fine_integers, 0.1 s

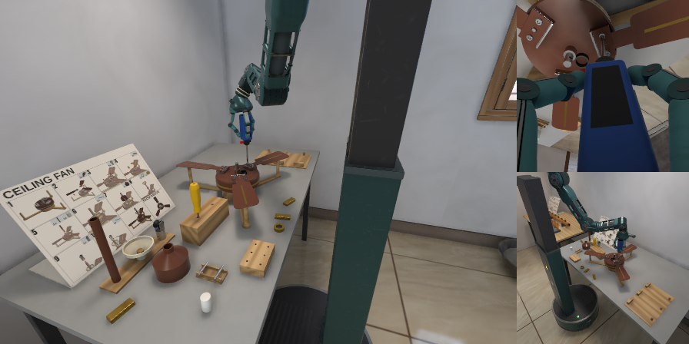R 353 -315 981, -15 9 -98, -96 -26 12, 39, tips 0 -26 151, 29 17 153, -21 12 156. Base. Camera -65 596 1249, 34 -85 -41, -93 -36 -3
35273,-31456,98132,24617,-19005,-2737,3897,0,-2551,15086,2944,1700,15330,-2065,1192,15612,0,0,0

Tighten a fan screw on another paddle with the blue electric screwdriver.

35295,-31363,97227,24611,-18986,-2774,2415,0,-287,13972,-600,-283,13335,-941,536,15172,0,-3,2
